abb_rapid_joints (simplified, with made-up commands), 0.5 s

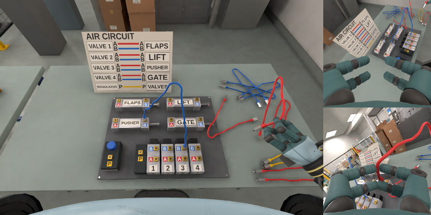R joints 46 118 -109 135 -125 -52 -58, 330 -308 1085, 86 51 -4, 41 -73 -54, 2, tips 19 -8 108, 19 11 109, -19 6 105, -19 -5 105. L joints 59 120 -51 114 149 -66 19, 381 381 1241, 45 -60 -66, -86 -50 -13, 26, tips 19 21 109, 19 -21 109, -19 -21 109, -19 21 109. Torso joints 793. Base. Head 0 57. Camera 121 0 1479, 54 0 -84, 0 -100 0
T_ROB_R: MoveAbsJ [45.8,118.2,-109.0,135.5,-124.5,-51.7,-58.0], v10, fine, tool0;
T_ROB_R: g_MoveTo 2.1;
T_ROB_R: Set_thumb [18.5,-7.6,107.6];
T_ROB_R: Set_index [18.6,10.7,109.0];
T_ROB_R: Set_middle [-18.6,5.7,104.8];
T_ROB_R: Set_ring [-18.6,-5.2,104.7];
T_ROB_L: MoveAbsJ [59.2,119.8,-51.2,113.8,149.0,-66.5,19.3], v10, fine, tool0;
T_ROB_L: g_MoveTo 26.0;
T_ROB_L: Set_thumb [18.6,21.0,109.2];
T_ROB_L: Set_index [18.6,-21.2,109.2];
T_ROB_L: Set_middle [-18.6,-21.2,109.0];
T_ROB_L: Set_ring [-18.6,21.2,109.1];
Set_torso [792.6];
Set_base [0.0,0.0,0.0];
Set_head [0.0,57.1];

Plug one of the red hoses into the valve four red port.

T_ROB_R: MoveAbsJ [43.1,97.1,-122.4,127.3,-133.5,-60.8,-92.1], v300, fine, tool0;
T_ROB_R: g_MoveTo 0.0;
T_ROB_R: Set_thumb [18.5,1.4,101.7];
T_ROB_R: Set_index [18.6,-4.2,97.8];
T_ROB_R: Set_middle [-18.6,-1.0,100.1];
T_ROB_R: Set_ring [-18.6,1.2,100.1];
T_ROB_L: g_MoveTo 26.1;
T_ROB_L: Set_thumb [18.6,21.0,109.1];
T_ROB_L: Set_index [18.6,-21.7,109.2];
T_ROB_L: Set_middle [-18.6,-21.5,108.9];
T_ROB_L: Set_ring [-18.6,21.6,108.9];
Set_head [-0.1,57.0];
